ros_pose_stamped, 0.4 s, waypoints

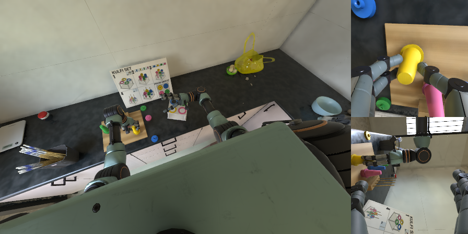R 509 -94 260, 0 100 0, 0 0 100, 126, tips 0 -75 146, 12 74 147, -12 74 147. L 510 142 83, 0 -14 -99, 0 99 -14, 21, tips 0 20 145, 12 -18 147, -12 -19 147. Base. Head -20 61. Camera 116 -22 832, 45 -16 -88, -33 -94 0
right_pose: {position: {x: 0.5094, y: -0.0939, z: 0.2602}, orientation: {x: 0.002, y: -0.708, z: -0.706, w: 0.000}}
right_gripper: {position: 0.1261}
right_thumb: {thumb_x: 0.0000, thumb_y: -0.0749, thumb_z: 0.1456}
right_index: {index_x: 0.0115, index_y: 0.0737, index_z: 0.1467}
right_middle: {middle_x: -0.0115, middle_y: 0.0737, middle_z: 0.1467}
left_pose: {position: {x: 0.5104, y: 0.1422, z: 0.0831}, orientation: {x: -0.001, y: 0.998, z: -0.068, w: 0.001}}
left_gripper: {position: 0.0211}
left_thumb: {thumb_x: 0.0000, thumb_y: 0.0196, thumb_z: 0.1453}
left_index: {index_x: 0.0115, index_y: -0.0184, index_z: 0.1466}
left_middle: {middle_x: -0.0115, middle_y: -0.0187, middle_z: 0.1465}
base: {forward: 0.0000, left: 0.0000, turn_left: 0.000}
head: {pan: -0.340, tilt: 1.070}

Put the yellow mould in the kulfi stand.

right_pose: {position: {x: 0.5098, y: -0.0942, z: 0.2593}, orientation: {x: -0.004, y: -0.709, z: -0.705, w: 0.001}}
right_gripper: {position: 0.1083}
right_thumb: {thumb_x: 0.0000, thumb_y: -0.0628, thumb_z: 0.1456}
right_index: {index_x: 0.0115, index_y: 0.0615, index_z: 0.1468}
right_middle: {middle_x: -0.0115, middle_y: 0.0615, middle_z: 0.1468}
left_pose: {position: {x: 0.5104, y: 0.1418, z: 0.0942}, orientation: {x: -0.001, y: 0.998, z: -0.063, w: -0.001}}
left_gripper: {position: 0.0063}
left_thumb: {thumb_x: 0.0000, thumb_y: 0.0130, thumb_z: 0.1432}
left_index: {index_x: 0.0115, index_y: -0.0144, index_z: 0.1452}
left_middle: {middle_x: -0.0115, middle_y: -0.0141, middle_z: 0.1451}
base: {forward: -0.0001, left: -0.0004, turn_left: -0.001}
